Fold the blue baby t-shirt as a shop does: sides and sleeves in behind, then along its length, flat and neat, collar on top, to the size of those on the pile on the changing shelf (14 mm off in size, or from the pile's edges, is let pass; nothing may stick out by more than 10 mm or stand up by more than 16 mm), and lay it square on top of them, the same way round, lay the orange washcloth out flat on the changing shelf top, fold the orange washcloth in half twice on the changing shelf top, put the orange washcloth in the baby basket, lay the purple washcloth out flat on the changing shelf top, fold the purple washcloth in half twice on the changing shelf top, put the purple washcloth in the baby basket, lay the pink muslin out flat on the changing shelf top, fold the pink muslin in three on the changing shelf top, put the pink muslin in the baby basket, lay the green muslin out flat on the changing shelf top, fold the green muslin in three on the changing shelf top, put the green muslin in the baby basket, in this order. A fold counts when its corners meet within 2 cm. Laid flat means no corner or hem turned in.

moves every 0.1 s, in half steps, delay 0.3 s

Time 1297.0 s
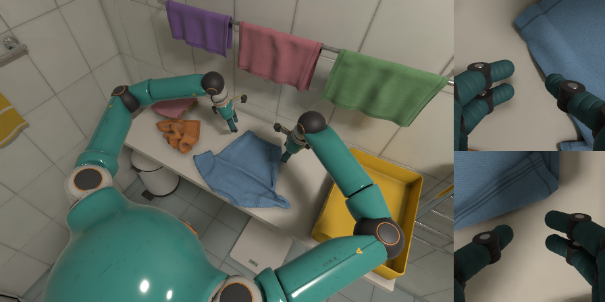C552 R552680388495594535549472582027t500477645i512521647m488522647e579638298 L505681420528595514518510402026t500522646i512479646m488479647e415642414

R456496474492536509500t500490500i500510500m500510500 L528500483494480505500t500510500i500490500m500490500
R457496475492536509500t500497500i500503500m500504500 L525502483494478505500t500503500i500497500m500497500
R458496477490536510500t500491500i500509500m500509500 L523502484492478503500t500509500i500491500m500491500
R458498480492536512500t500497500i500504500m500503500 L523502487494480502500t500503500i500496500m500496500
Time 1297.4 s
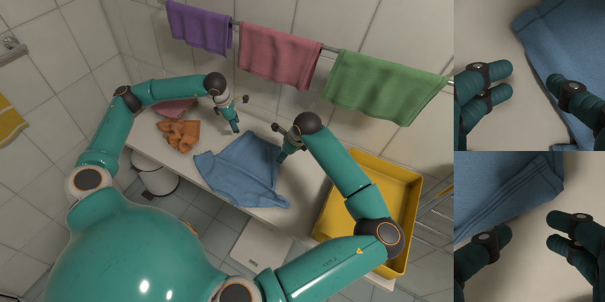C552 R548679385496594534559475577031t500475645i512523647m488523647e579637298 L507681419527595514523508403030t500524646i512477646m488477647e418642413

R458498480492536512500t500489500i500511500m500511500 L521502488494480502500t500511500i500489500m500489500
R461498480492536509500t500497500i500503500m500503500 L518502488494480505500t500503500i500497500m500497500
R461500480492536509500t500490500i500510500m500510500 L518502488494480505500t500510500i500490500m500490500
R461500483490536510500t500497500i500504500m500504500 L517502489492480503500t500503500i500496500m500496500
